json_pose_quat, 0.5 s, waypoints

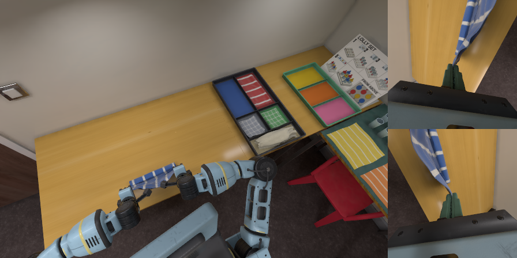R 508 -122 996, 58 0 -82, 82 0 58, 2. L 505 110 999, 58 0 -81, -81 0 -58, 2. Base. Camera 251 -48 1943, 41 -22 -89, -41 -91 4
{"right": {"position": [0.508, -0.122, 0.996], "rotation": [0.214, 0.675, 0.673, 0.214], "gripper": 0.002}, "left": {"position": [0.505, 0.110, 0.999], "rotation": [0.215, -0.671, 0.675, -0.217], "gripper": 0.002}, "base": [0.000, 0.000, 0.000]}

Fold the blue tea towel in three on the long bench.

{"right": {"position": [0.542, -0.122, 1.053], "rotation": [0.235, 0.668, 0.667, 0.233], "gripper": 0.000}, "left": {"position": [0.538, 0.110, 1.055], "rotation": [0.236, -0.664, 0.669, -0.237], "gripper": 0.000}}
